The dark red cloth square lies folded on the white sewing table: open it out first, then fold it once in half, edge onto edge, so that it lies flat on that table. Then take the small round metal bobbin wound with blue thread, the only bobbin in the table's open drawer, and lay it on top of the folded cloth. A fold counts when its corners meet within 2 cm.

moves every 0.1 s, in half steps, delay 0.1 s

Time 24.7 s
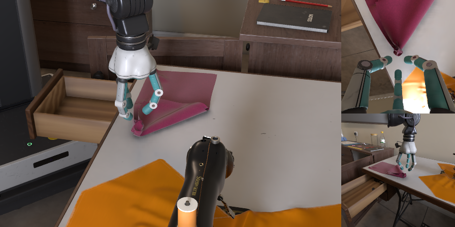C533 R480656494500600500555500416032t500476647i521512647m479512646e468595516

hold
R504500516t500502500i499499500
R509500533t500505500i496498500m504498500
R516500554
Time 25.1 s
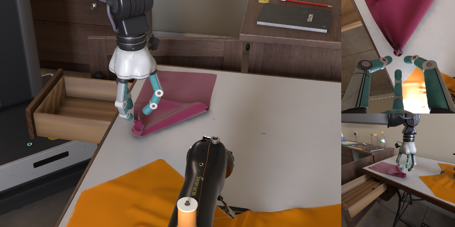C533 R480657495500600500555500416032t500477647i520512647m479512646e468595517

R518500566i497498500m504498500
R521500573t500503499i496498499m503498499
R525500576t500501500i499499500m501499500
R522500575t500499500
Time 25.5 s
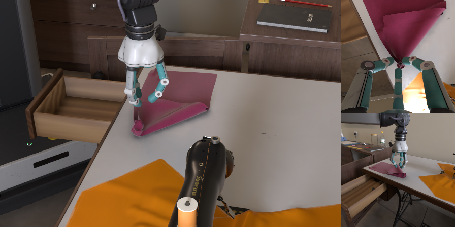C533 R485657511500600500555500416021t500482646i516509646m483510646e472595534

R520500570t500499500
R516500554
R513500536
R508500519
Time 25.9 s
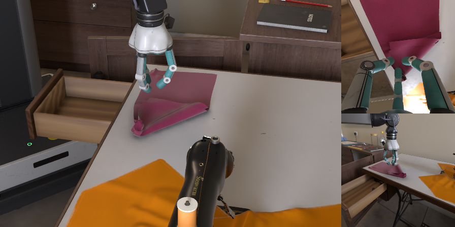C533 R489657524500600499555500416022t500481646i516509647m483510646e475595545

hold
hold
hold
R490500497
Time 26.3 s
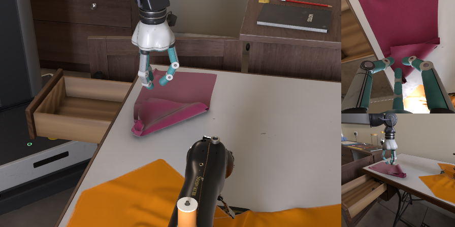C533 R489657526500600500555500416022t500481646i516509647m483510646e475595546

R483500496
R481500495
R483500496
R490500497
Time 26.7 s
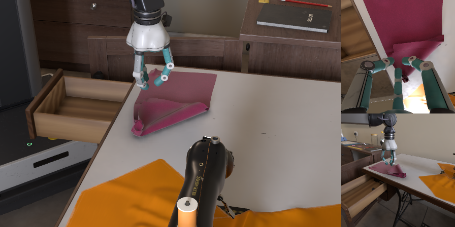C533 R486657525500600500555500416022t500481646i516509647m483510646e472595545

hold
hold
hold
R500510500e497510499
R500528500e497528499
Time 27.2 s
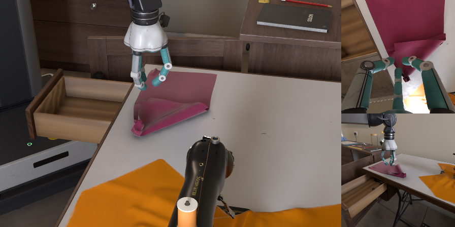C533 R485657525500600500555500416022t500481646i516509647m483510646e471595545

R500542500e497540499
R500548500e498544501
R500544500e498544501
R500532500e498532501
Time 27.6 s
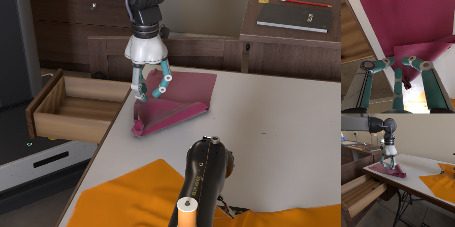C533 R485667525500600500555500416022t500481646i516509647m483510646e471605545

R500514500
hold
hold
hold
hold
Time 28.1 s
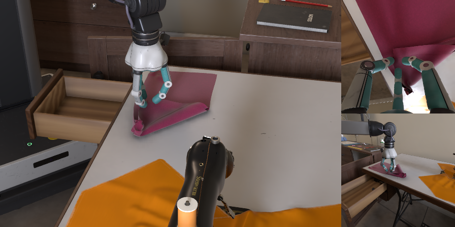C533 R485668525500600500555500416022t500481646i516509647m483510646e471607545

hold
R500502500
hold
R500504500
R500506500
R500508500
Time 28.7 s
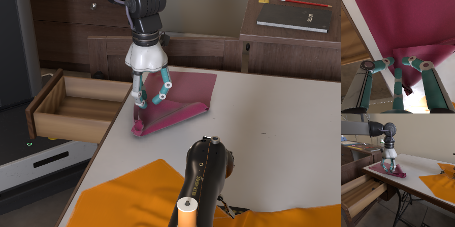C533 R485669525500600500555500416022t500481646i516509647m483510646e471608545

R500508500
R500508500
R500510500
R500510500
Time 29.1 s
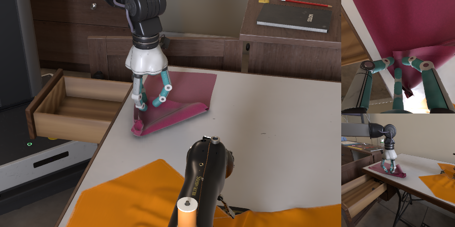C533 R485671525500600500555500416022t500481646i516509647m483510646e471610545

R500510500
R500508500
R500500500i501501501e500498500
Rt500499501i502501501
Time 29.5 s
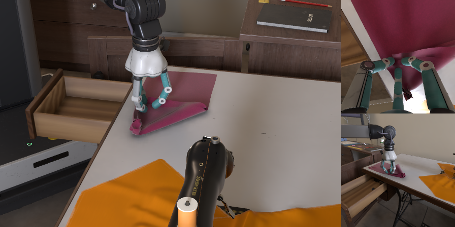C533 R485672525500600500555500416020t500482646i515509646m484509646e471611545

hold
Rt500499501i503502502m499501502
hold
Rt500501500i501501501m500500501
Rt500505500i497498500m503498500
Rt500505500i496498500m504498500
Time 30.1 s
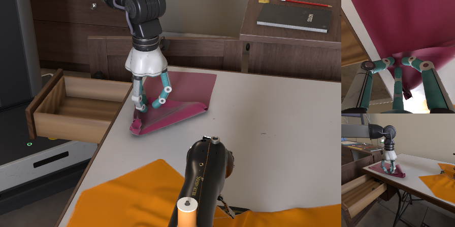C533 R485672525500600500555500416018t500483647i515509646m485509646e471611545

Rt500505500m504498500
Rt500505500i496498500m504498500
Rt500505500i496498500m504498500
Rt500505500i496498500m504498500
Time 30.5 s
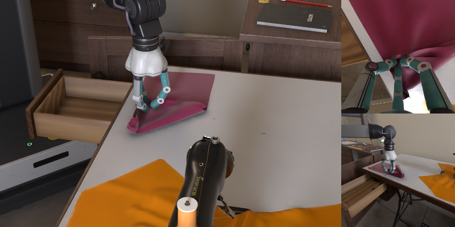C533 R485672525500600500555500416009t500489647i511507646m489506646e471611545

Rt500505500i496498500m504498500
Rt500505500i496498500m504498500
Rt500506500i496497500m500499500
Rt500503499i498498499m502498499
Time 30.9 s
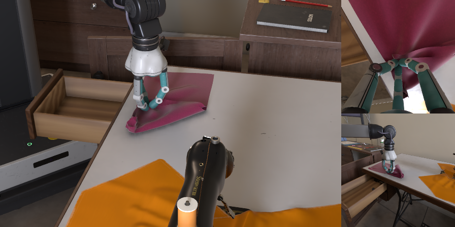C533 R485672525500600500555500416003t500493648i509506648m491506647e471611545

Rt500507496i492495496m508494496
R501500497t500511494i487492493m513491493
R501488497t500513493i486491491m515490491e500486500
R501472497i486491491e500470500
R500456500e500460500
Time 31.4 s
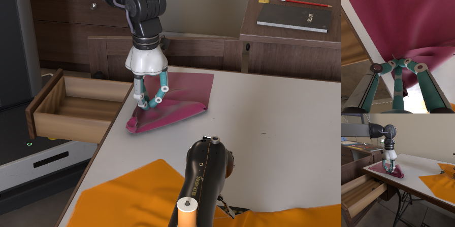C533 R485669524500600500555500416001t500494647i507505647m492506647e471608545

R500450500e500454500
R500452500e500454500
R500464500e500464500
hold
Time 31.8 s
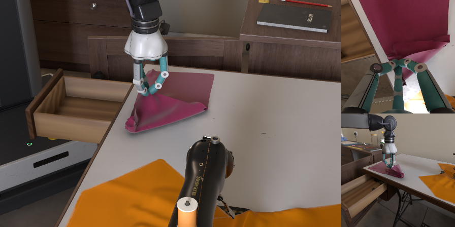C533 R485660525500600500555500416001t500494647i507505647m492506647e471598545

hold
hold
hold
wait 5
R503498497494500496500
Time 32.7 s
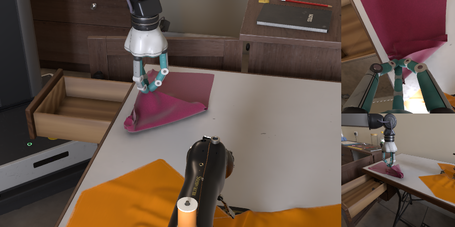C533 R485660524500600500555500416001t500494647i507505647m492506647e471598545

R503498492487500490500t500511494i489493493m512492493
R506496489481500486500t500510495i490493494m511493494
R508494484475500482500t500509496i491494495m510493495
R511488480472500479500t500508496i492494495m509494495
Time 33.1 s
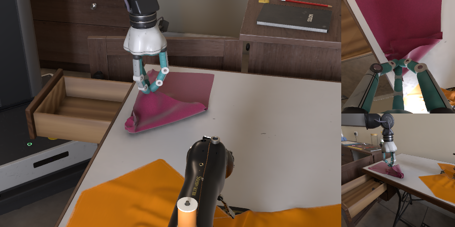C533 R487659522507599489554487417001t500494647i507505647m492506647e467598550

R511482478472500479500i492495495
R513476473472500479500i493495496m508494495
R517472467472500479500t500507496
R523474456475500482500
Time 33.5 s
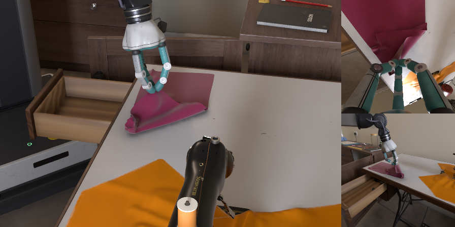C533 R490655516522592469550462422000t500494648i507505647m492506647e462598556

R531480444482500488500
R537494433495500498500t500507497m507495496
R540510429507500506500i494496496
R538520430518500512500
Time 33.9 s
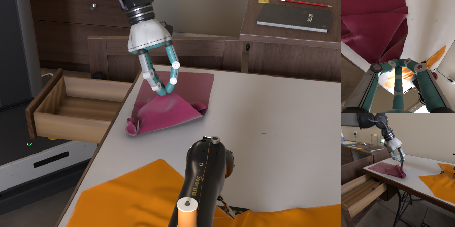C533 R496652505528587460547451427000t500493647i507505647m492505647e465598550

R535524438522500517500
R526518453519500516500
R518512469515500511500
R507506486
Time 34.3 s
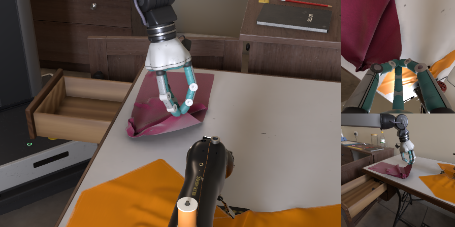C533 R504657492518595474552469420000t500494648i507505647m492506647e480598527

hold
hold
hold
hold
